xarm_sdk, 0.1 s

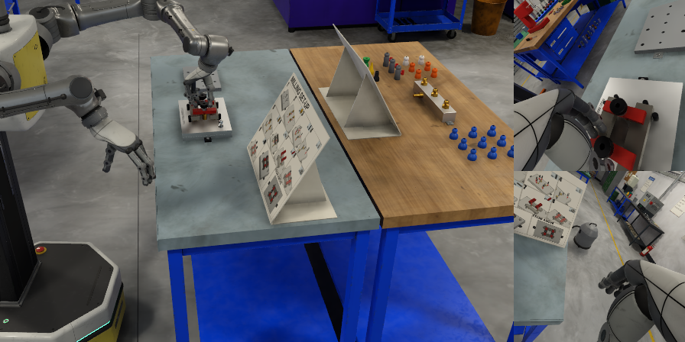R 502 -449 212, 0 1 -100, 94 -34 0, 104, tips 9 -10 133, 25 112 135, 6 113 135, -11 113 131. L 625 183 92, 17 -9 -98, 87 -45 19, 39, tips 14 -23 134, 25 -77 136, 6 -79 135, -11 -44 70. Base. Camera 842 -1718 1035, -1 84 -54, 100 2 0
right.set_servo_cartesian([502.4, -448.5, 212.4, -179.9, -0.3, 70.0])
right.set_gripper_position(850)
right.move_thumb(8.8, -9.9, 133.1)
right.move_index(24.9, 112.3, 134.9)
right.move_middle(6.5, 112.7, 135.3)
right.move_ring(-11.4, 113.1, 131.3)
left.set_servo_cartesian([625.0, 183.3, 91.9, 168.9, 0.2, 62.4])
left.set_gripper_position(317)
left.move_thumb(14.0, -23.0, 134.2)
left.move_index(25.5, -77.3, 135.6)
left.move_middle(6.4, -78.6, 135.2)
left.move_ring(-10.6, -43.7, 69.8)
base.move(0.0, 0.0, 0.0)

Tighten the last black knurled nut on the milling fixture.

right.set_servo_cartesian([502.3, -448.4, 212.3, -179.9, -0.3, 70.0])
left.set_servo_cartesian([624.4, 183.7, 100.2, 168.9, 0.2, 62.4])
left.set_gripper_position(307)
left.move_thumb(14.5, -23.3, 134.5)
left.move_index(25.5, -76.8, 135.8)
left.move_middle(6.8, -77.3, 135.5)
left.move_ring(-10.6, -43.9, 70.3)
base.move(0.0, -0.1, 0.0)
